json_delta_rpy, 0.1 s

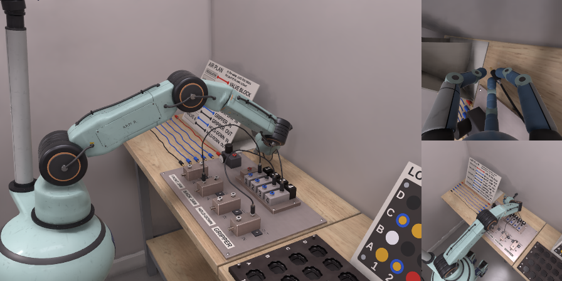R 700 8 35, 40 67 -63, -32 -54 -78, 16, tips 0 -19 147, 14 9 149, -11 6 151. Camera -279 -1015 755, 53 73 -44, 81 -59 -2

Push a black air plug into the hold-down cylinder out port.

{"arm": {"position": {"x": -0.6, "y": -0.8, "z": 7.1}, "grip": 0.01}}
